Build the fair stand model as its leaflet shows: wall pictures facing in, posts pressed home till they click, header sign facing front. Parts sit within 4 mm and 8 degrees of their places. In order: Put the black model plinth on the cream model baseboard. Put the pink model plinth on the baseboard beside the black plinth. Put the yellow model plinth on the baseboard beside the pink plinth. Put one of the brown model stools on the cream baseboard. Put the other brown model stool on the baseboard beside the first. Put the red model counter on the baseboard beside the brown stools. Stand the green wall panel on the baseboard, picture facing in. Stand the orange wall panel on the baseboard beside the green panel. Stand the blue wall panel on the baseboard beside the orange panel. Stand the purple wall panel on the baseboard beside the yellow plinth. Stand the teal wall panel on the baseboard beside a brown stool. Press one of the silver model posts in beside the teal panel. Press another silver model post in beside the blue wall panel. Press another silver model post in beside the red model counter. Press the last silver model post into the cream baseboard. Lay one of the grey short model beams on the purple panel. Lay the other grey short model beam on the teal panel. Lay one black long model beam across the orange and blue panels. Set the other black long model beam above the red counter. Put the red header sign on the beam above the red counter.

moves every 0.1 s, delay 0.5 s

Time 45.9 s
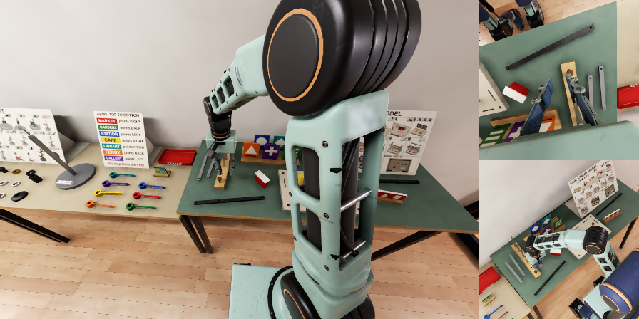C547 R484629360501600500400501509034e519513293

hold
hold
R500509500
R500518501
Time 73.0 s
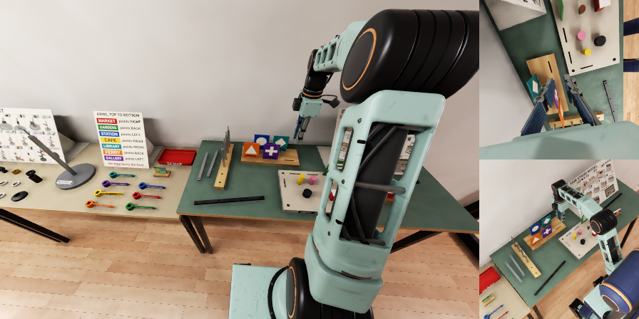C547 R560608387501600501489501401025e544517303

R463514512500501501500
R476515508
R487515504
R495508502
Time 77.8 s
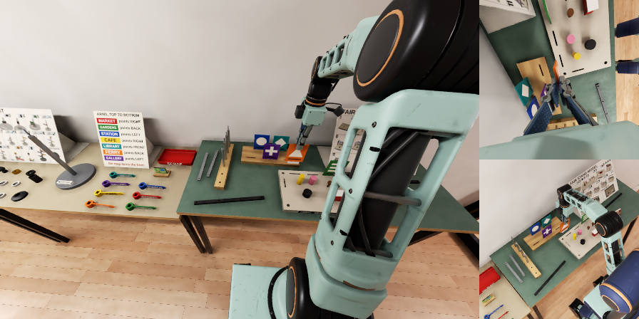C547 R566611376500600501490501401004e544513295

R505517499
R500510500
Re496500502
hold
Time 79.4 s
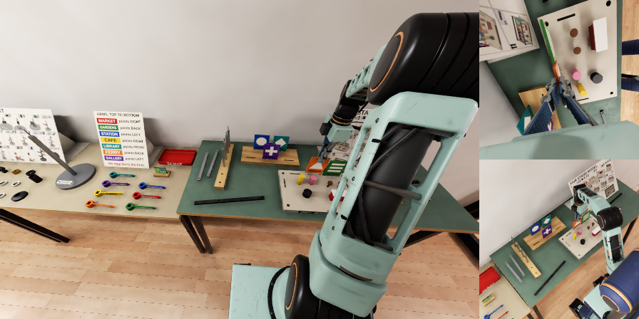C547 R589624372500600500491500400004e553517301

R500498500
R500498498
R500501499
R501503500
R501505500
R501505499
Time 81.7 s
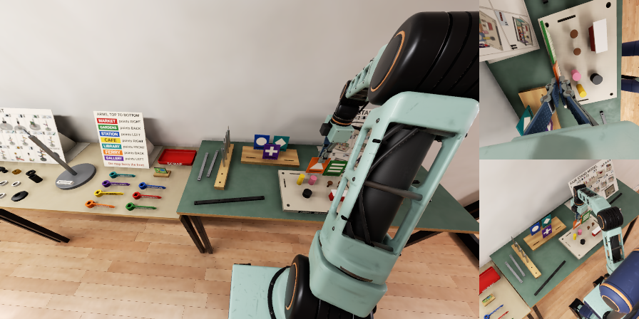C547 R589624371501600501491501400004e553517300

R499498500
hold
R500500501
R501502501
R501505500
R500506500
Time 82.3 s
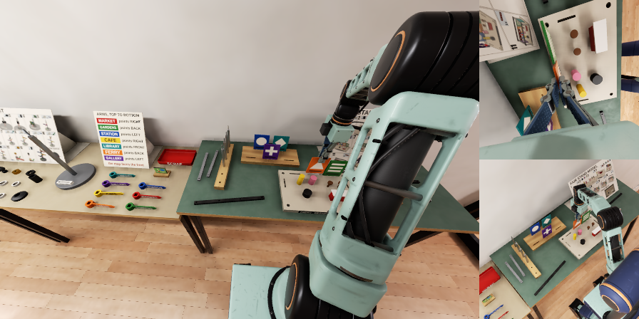C547 R589624371501600500491501400004e553517300

R500506500
hold
hold
R500502500
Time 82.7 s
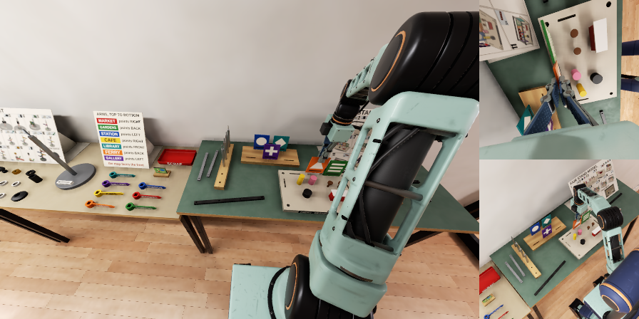C547 R589624371500600501491501400004e553517300

R500499499
R499498499
hold
R499501500
R500503500
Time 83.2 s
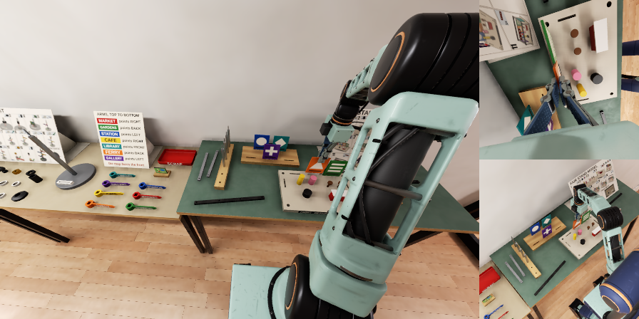C547 R589624372500600501491501400004e553517301

R500505500
R500506500
hold
R500501500
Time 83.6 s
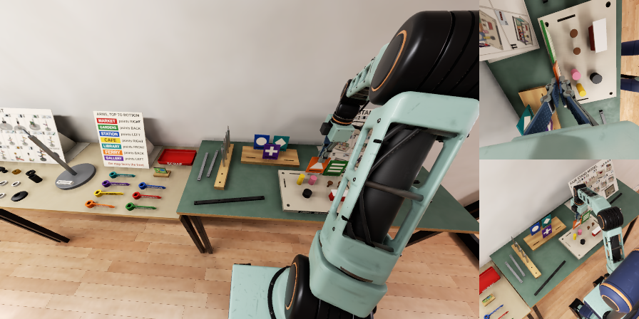C547 R589624371500600501491501400004e553517300

hold
hold
R501504500
R501508501
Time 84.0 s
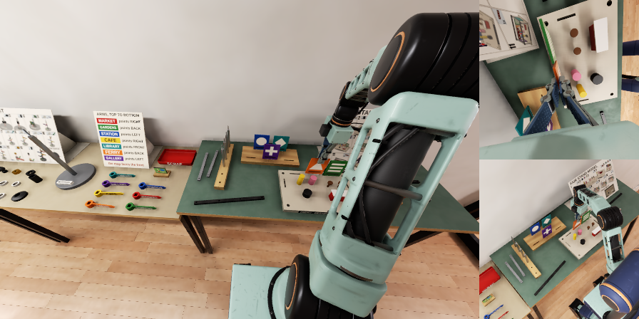C547 R588626371500600500491500400004e553517300

R501507501
R500502500500500500514
R500502500
hold
R500500500
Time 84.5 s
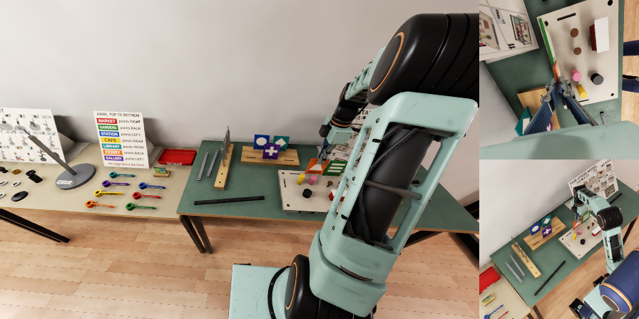C547 R589627371500600501491501400004e554518301

hold
hold
R500491500
R499482500500500500505
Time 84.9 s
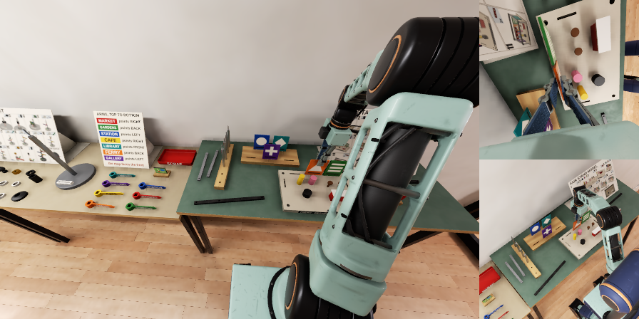C547 R589628371500600500491500400017e554518302

R498475501
R495472505
R485474512
R473478519
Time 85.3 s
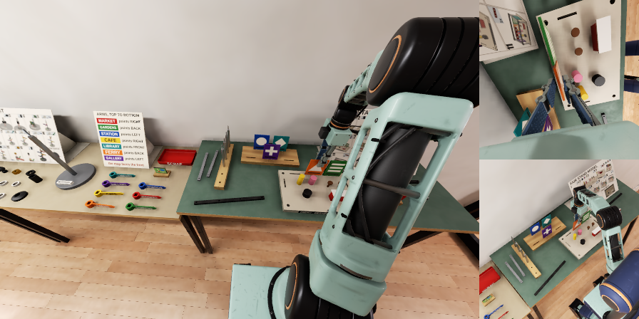C547 R589628371500600500491500400020e554518302

R461482528500501500500
R453486536
R449490541500501500500
R449494542500501500500
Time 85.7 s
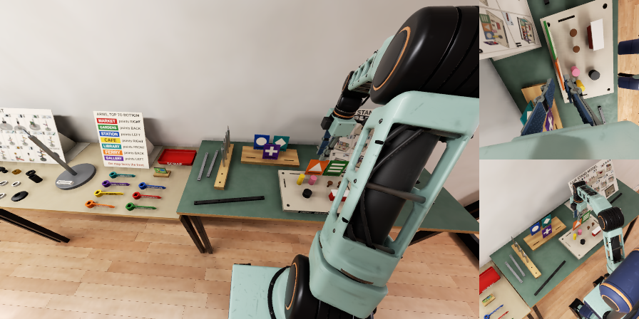C547 R586616374500600501491501400025e551516299

R450498542500501500500
R450502543500501500500
R451507541501501500500
R453511537501501500500
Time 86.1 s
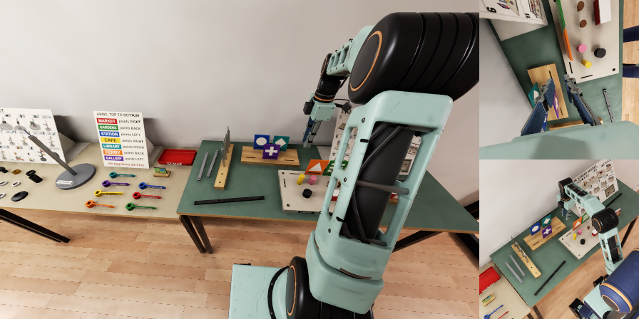C547 R570610386500600501490501400025e548517303

R459514531501501500500
R469516524
R482516515
R491515508
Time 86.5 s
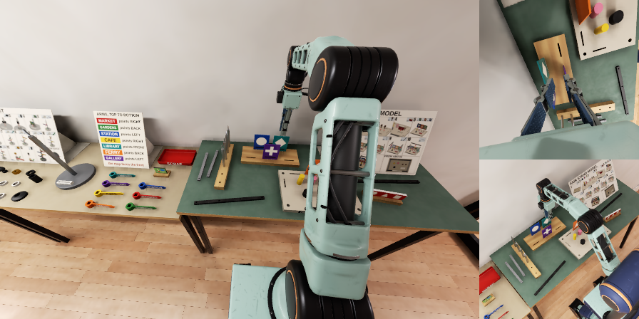C547 R548609405501600500488500401025e541527316

R496509503
R499503501
hold
hold
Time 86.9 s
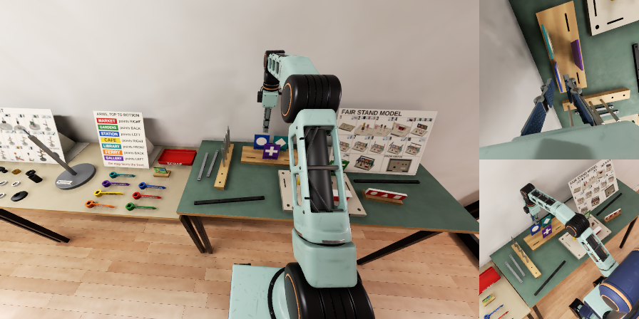C547 R532615417501600500487500401025e534540329

R500512499
R500522499500501500500
R501525499
R501520499
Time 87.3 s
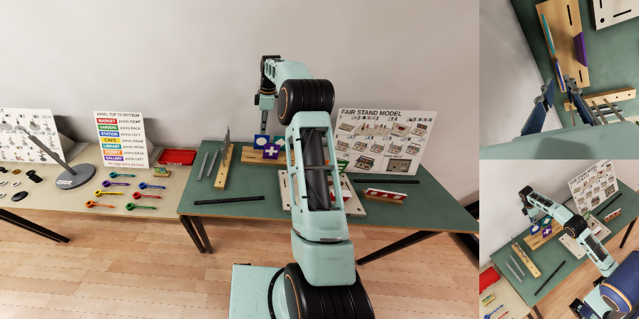C547 R531618419501600500487501401025e533543331

R500512499
hold
hold
R500499500500500500475
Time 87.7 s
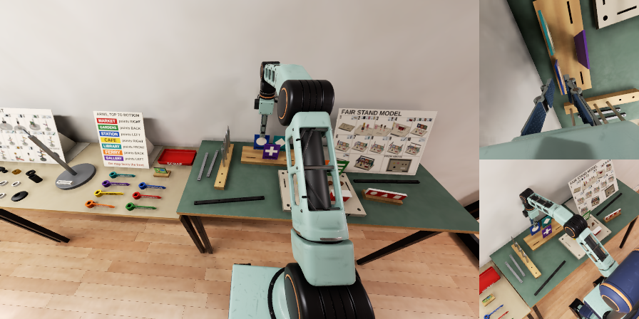C547 R531625418501600500486500401025e533543331

hold
hold
hold
hold
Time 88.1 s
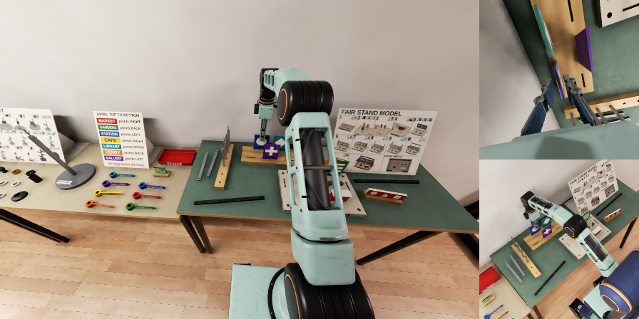C547 R531629418501600500486501401025e533544331

hold
R500499500
R500494500
R499488499
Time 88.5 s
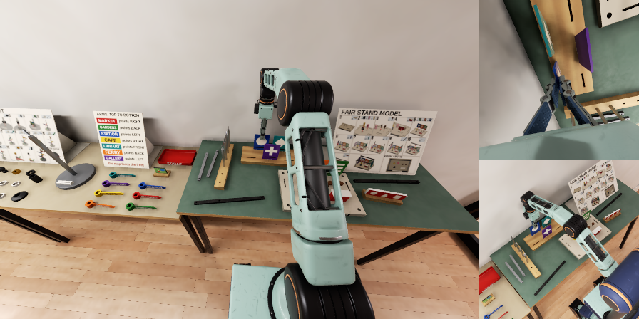C547 R531629418501600500486500401004e533544331

R499485499
R500485499
R500491499
hold
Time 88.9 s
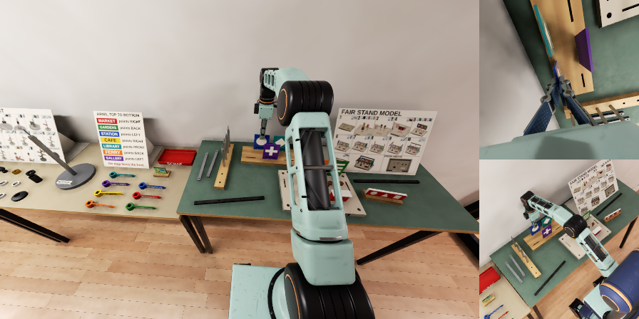C547 R531628418501600500486500401004e533544331

hold
hold
R500492500
R501483498
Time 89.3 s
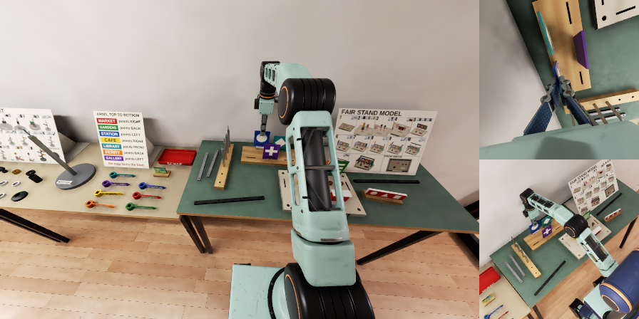C547 R531622418501600501486501401004e533542330

R503472495
R506464490e500485488
R510459481e501476480
R514461472500499500500
R522468464
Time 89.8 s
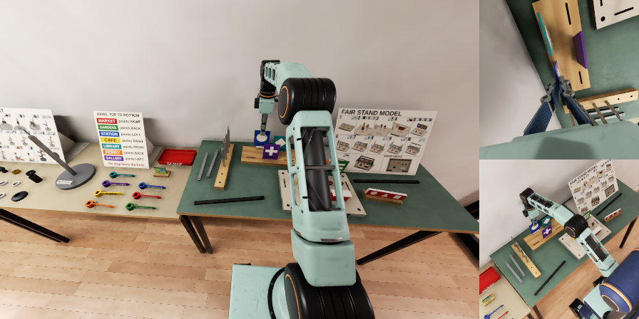C547 R531620417501600500486501401004e533541330

R527478460499499500500
R530494461499499500500
R533507461499499500500
R536518462499498500500
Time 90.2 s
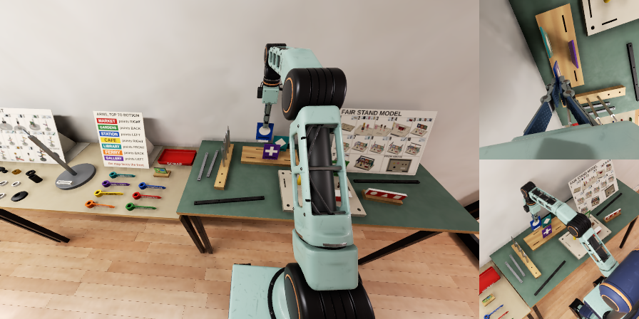C547 R533607413501600501486501401004e534535324

R538525464
R537531467
R533533471499499500500
R527533477
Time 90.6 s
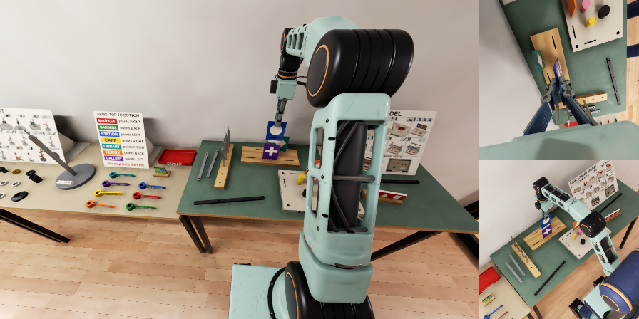C547 R544597397501600502488502401004e538520308

R521531483500499499500
R511524491
R503517496
R500509499
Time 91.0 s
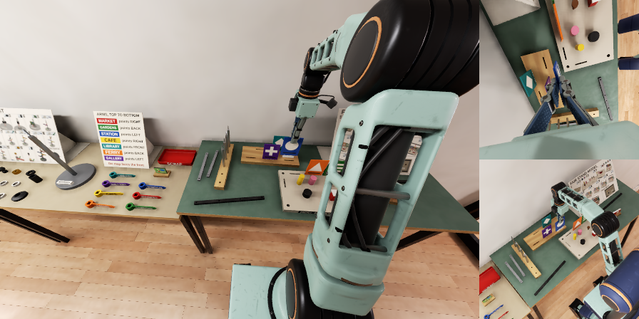C547 R559608381500600501490501401004e542514297

hold
hold
hold
R498501501
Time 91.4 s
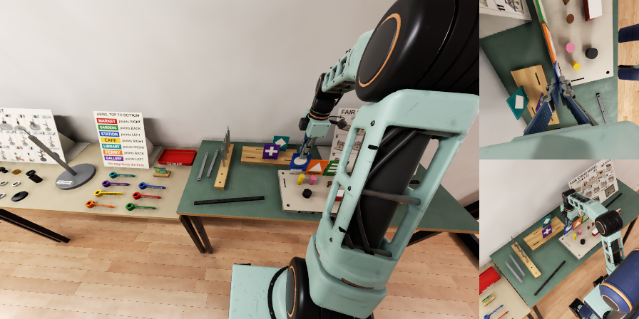C547 R568621373501600501491501400004e545514296

R498502501
R498503500
R499504499
R499505500
R499506501
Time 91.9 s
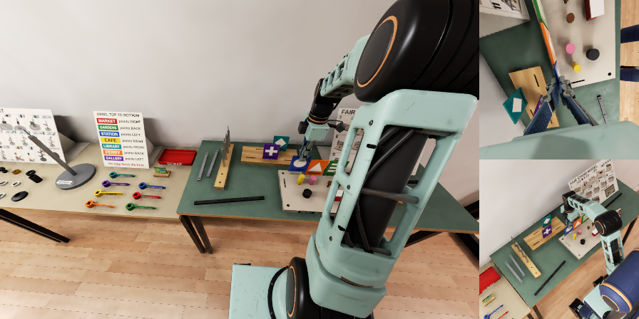C547 R568623372501600501491501400004e545514297

hold
hold
R500500501
R501497501
